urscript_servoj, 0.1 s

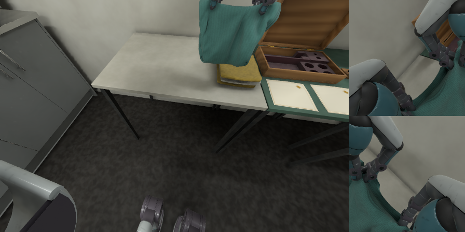R joints 142 43 -83 99 83 -74 35, 809 -100 295, 1 1 -100, 91 41 1, 4, tips 23 41 154, 32 65 155, 5 65 155. L joints 151 38 -94 99 84 -71 48, 803 48 297, 1 -1 -100, -96 29 -1, 0, tips 23 -46 154, 31 -65 156, 7 -62 154. Torso joints 276. Base. Head 17 57. Camera 246 21 412, 52 16 -84, 29 -96 0
servoj([2.4749, 0.7500, -1.4411, 1.7269, 1.4524, -1.2944, 0.6030]) # right
rq_move(247) # right
set_thumb([0.023, 0.041, 0.154]) # right
set_index([0.032, 0.065, 0.155]) # right
set_middle([0.005, 0.065, 0.155]) # right
servoj([2.6290, 0.6554, -1.6370, 1.7336, 1.4603, -1.2474, 0.8462]) # left
rq_move(255) # left
set_thumb([0.023, -0.046, 0.154]) # left
set_index([0.031, -0.065, 0.156]) # left
set_middle([0.007, -0.062, 0.154]) # left
set_torso([0.276])
set_base([0.000, 0.000, 0.0000])
set_head([0.2968, 0.9917])

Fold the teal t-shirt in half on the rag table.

servoj([2.4867, 0.7190, -1.4525, 1.7307, 1.4378, -1.3009, 0.6564]) # right
rq_move(255) # right
set_thumb([0.025, 0.075, 0.140]) # right
set_index([0.028, 0.044, 0.145]) # right
set_middle([0.006, 0.053, 0.149]) # right
servoj([2.6314, 0.6893, -1.6371, 1.7385, 1.4773, -1.2458, 0.7949]) # left
set_thumb([0.026, -0.079, 0.140]) # left
set_index([0.028, -0.041, 0.145]) # left
set_middle([0.007, -0.054, 0.149]) # left
set_base([0.000, 0.000, -0.0002])
